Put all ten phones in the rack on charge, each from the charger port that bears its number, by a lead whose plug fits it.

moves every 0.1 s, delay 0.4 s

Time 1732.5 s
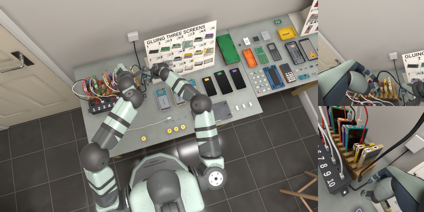C574 R490786368489592463443525578013t513522605i513558605m505537563r492534555e551713312 L473717353528591532575500433004t511473605i513449606m506462553r492464547e455672256

R497499495505506503500i500499500
R495499495507507504500
R494498494507508505500
R493497494506507504500
R493497494505505503500
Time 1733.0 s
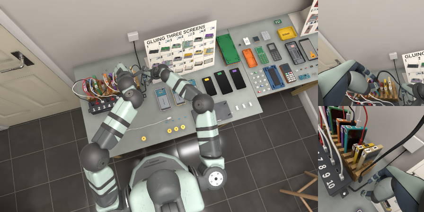C574 R489786367486593467447521582013t513522605i513558605m505537563r492534555e555711313 L473717353528591532575500433004t511473605i513449606m506462553r492464547e455672256

R493498495
R493498496
R494497497
R496498497
R498498498
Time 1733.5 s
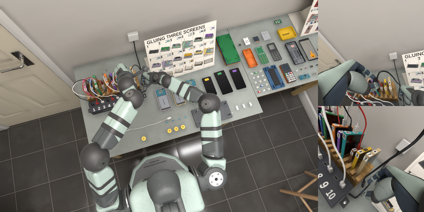C574 R486786365476595479455509589012t513522605i513557605m505537563r492534555e559710312 L473717353528591532575500433004t511473605i513449606m506462553r492464547e455672256

R499499498e499505501
hold
hold
hold
hold
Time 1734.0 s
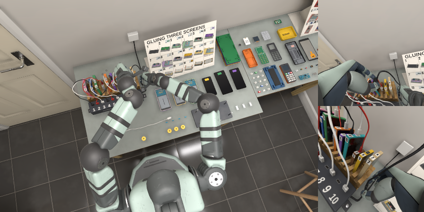C574 R483785364476595479455508589012t513522605i513557605m505537563r492534555e558710312 L473717353528591532575500433004t511473605i513449606m506462553r492464547e455672256

hold
Rt500504500i500497500
Rt500504499
Rt501508498i501493498m500500498r500500498
Rt500501500i500498500m499500500r499500500
Rt500502501i500497501m500500501
Rt499501501m500500501r500500501
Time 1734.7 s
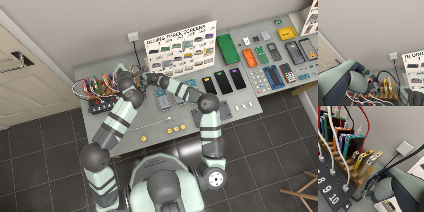C574 R483785364476595479455508589009t513524605i513555605m505537563r492534555e558710312 L473717353528591532575500433004t511473605i513449606m506462553r492464547e455673256

Rt499504500i500495500
Rt500505500i501493500
Rt500501500i500496500
Rt501505498i501494497m500500499r500500499
Rt501510497i501491496m500500497r500500497
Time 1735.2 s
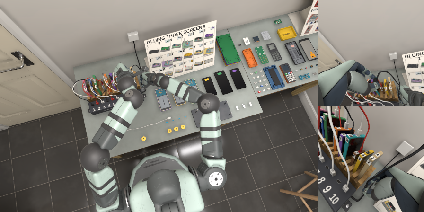C574 R483785364476595479455508589003t513528605i513550606m505537563r491534555e558710312 L473717353528591532575500433004t511473605i513449606m506462553r492464547e455673256

Rt501510496
Rt501511497i501491497m500500497
Rt501510497m500500497r500500498
Rr500500498
hold
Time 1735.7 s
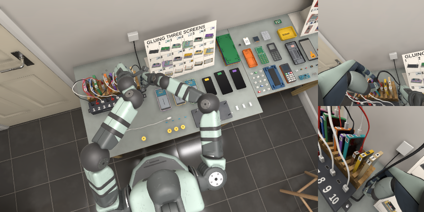C574 R483785364476595479455508589001t513529605i513548605m505537561r492534553e558710312 L473717353528591532575500433004t511473605i513449606m506462553r492464547e455673256

Rm500500497r500500498
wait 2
R501495499500501501500m500500498r500501498 L496500494
R501490499500502503500 L491501490501499499500
R502484499499502505500 L487503486502497498500
R501481499499503506500m500501499r500501499 L485505483503497498500
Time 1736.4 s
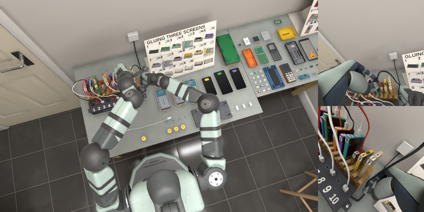C574 R483785364476595479455508589001t513529604i513548606m505537555r492534550e558710312 L473717353528591532575500433004t511473605i513449606m506462553r492464547e455673256

R502478500499504508500 L484508481503496498500e473499491
R501477500499504508500 L484510481503496498500
R500477501499503508500 L486514482503496498500
R498477503499503508500 L489517483503497498500
R497477504499503508500 L491521483502497498500
